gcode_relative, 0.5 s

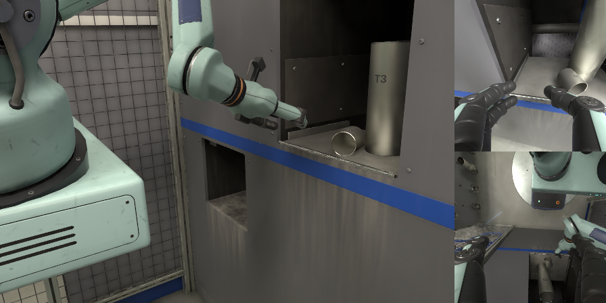R 360 -251 755, 0 0 -100, 0 100 0, 152, tips 0 -92 177, 15 90 178, -15 90 178. L 594 12 405, 87 20 -45, 22 -97 0, 51, tips 0 38 177, 15 -36 178, -15 -36 178. Camera 92 -584 559, 48 83 -28, 86 -51 -5

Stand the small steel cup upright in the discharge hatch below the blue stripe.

T2 G91 G1 X29.8 Y-54.9 Z7.6 A-4.0 B16.0 C3.1 S72.3
T2 M100 (thumb) 0.0 6.0 0.0
T2 M100 (index) 0.0 -5.9 0.1
T2 M100 (middle) 0.0 -5.9 0.1
